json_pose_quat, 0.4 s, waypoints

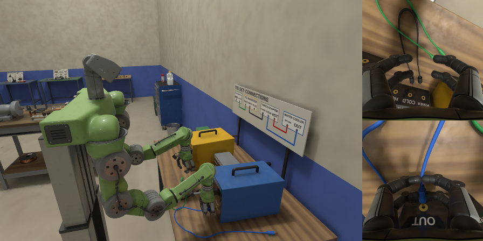R 490 -49 47, -1 0 -100, 6 100 0, 0, tips 18 -9 132, 18 5 131, -18 12 130, -18 -14 130. L 443 218 137, 0 1 -100, -34 94 0, 37, tips 19 26 131, 18 -27 130, -18 -26 131, -18 26 131. Base. Camera 197 -838 877, 20 92 -35, 98 -22 -2
{"right": {"position": [0.490, -0.049, 0.047], "rotation": [0.004, -0.029, -1.000, 0.001], "gripper": 0.000, "thumb": [0.018, -0.009, 0.132], "index": [0.018, 0.005, 0.131], "middle": [-0.018, 0.012, 0.130], "ring": [-0.018, -0.014, 0.130]}, "left": {"position": [0.443, 0.218, 0.137], "rotation": [0.003, -0.174, 0.985, 0.002], "gripper": 0.037, "thumb": [0.019, 0.026, 0.131], "index": [0.018, -0.027, 0.130], "middle": [-0.018, -0.026, 0.131], "ring": [-0.018, 0.026, 0.131]}, "base": [0.000, 0.000, 0.000]}

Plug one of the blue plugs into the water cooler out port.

{"right": {"position": [0.499, -0.048, 0.046], "rotation": [0.003, -0.029, -1.000, 0.001], "thumb": [0.018, 0.012, 0.114], "index": [0.018, -0.025, 0.103], "middle": [-0.018, -0.015, 0.108], "ring": [-0.018, 0.016, 0.108]}, "left": {"thumb": [0.019, 0.027, 0.131], "index": [0.018, -0.027, 0.131], "middle": [-0.018, -0.027, 0.131]}}
